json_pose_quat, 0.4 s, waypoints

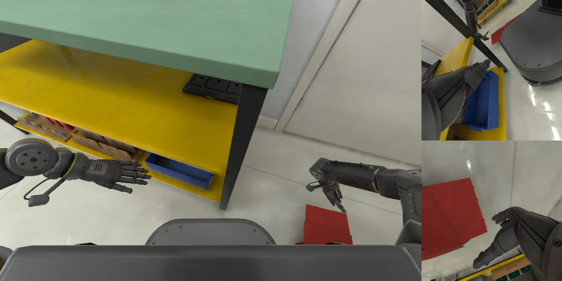R 281 -537 158, -85 -44 -30, 47 -36 -80, 81, tips 13 -11 103, 18 89 104, 4 90 106, -11 90 102, -23 86 87. L 285 273 397, -1 6 -100, -17 98 7, 25, tips 47 -87 62, 23 -120 81, 4 -129 86, -15 -121 82, -33 -103 72. Base. Head 0 54. Camera 124 0 855, 58 0 -81, 0 -100 0
{"right": {"position": [0.281, -0.537, 0.158], "rotation": [0.151, -0.595, -0.543, 0.573], "gripper": 0.081, "thumb": [0.013, -0.011, 0.103], "index": [0.018, 0.089, 0.104], "middle": [0.004, 0.090, 0.106], "ring": [-0.011, 0.090, 0.102], "little": [-0.023, 0.086, 0.087]}, "left": {"position": [0.285, 0.273, 0.397], "rotation": [0.004, 0.087, -0.996, -0.033], "gripper": 0.025, "thumb": [0.047, -0.087, 0.062], "index": [0.023, -0.120, 0.081], "middle": [0.004, -0.129, 0.086], "ring": [-0.015, -0.121, 0.082], "little": [-0.033, -0.103, 0.072]}, "base": [0.000, 0.000, 0.000], "head": [-0.001, 0.949]}

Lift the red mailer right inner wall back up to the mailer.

{"right": {"position": [0.270, -0.548, 0.124], "rotation": [0.176, -0.582, -0.517, 0.602], "little": [-0.024, 0.089, 0.085]}, "left": {"thumb": [0.047, -0.088, 0.062], "index": [0.022, -0.121, 0.081], "middle": [0.004, -0.130, 0.085]}, "head": [-0.003, 0.948]}
